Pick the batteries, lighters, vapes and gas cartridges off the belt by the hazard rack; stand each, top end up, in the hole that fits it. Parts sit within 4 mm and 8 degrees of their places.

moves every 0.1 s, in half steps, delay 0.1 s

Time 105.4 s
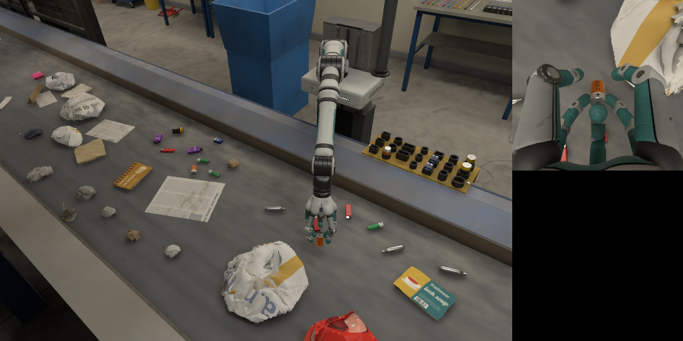C542 R539764457494592462452531582043t500453647i545485647m512516650r513483593l481494649e560666575

R533468535512476499500
R557466559520460500500
R574462575525448503500
R585464585531440505500
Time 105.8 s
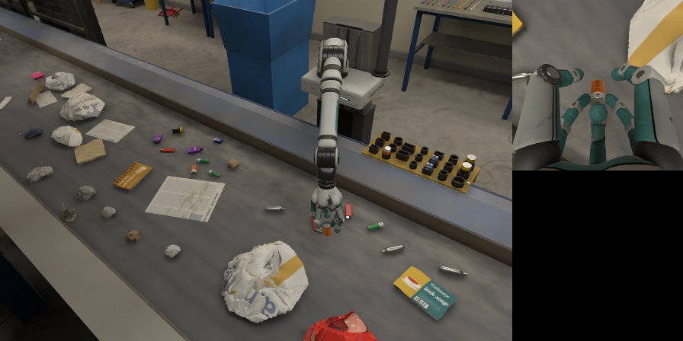C542 R548758466501596470435523572043t500453647i545485647m512516650r513483593l481494649e561658577

R587466588533438509500
R588466591533438510500
R588466592527436512500
R585466593520436514500
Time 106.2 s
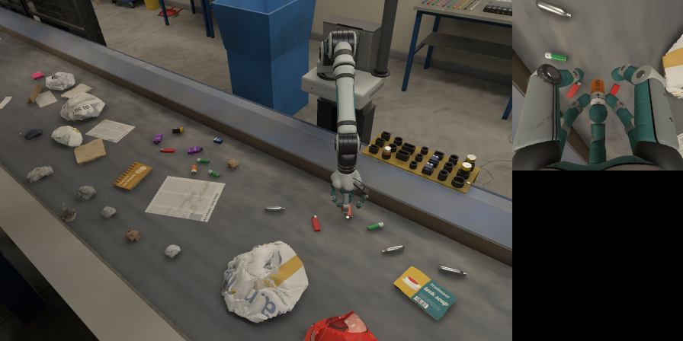C542 R567751485503600494408505539043t500453647i545485647m512516650r513483593l481494649e569647581

R583468597515436511500
R582468599509436509500
R582468599507436508500
R582468601505436509500
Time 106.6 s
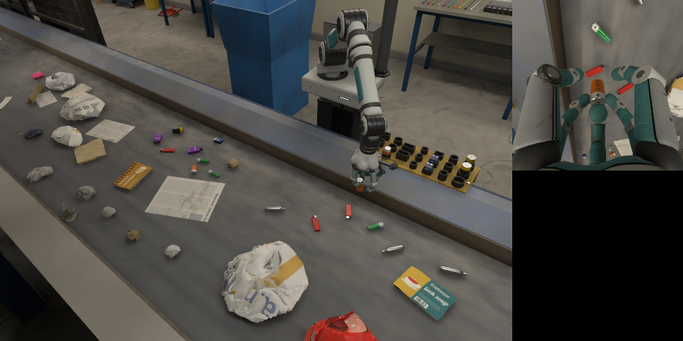C542 R584745506495600502400495492043t500453647i545485647m513516650r513483593l482493649e579632591

R580468600505434509500
R579468602505434509500
R576470603502436510500
R576470605500436509500
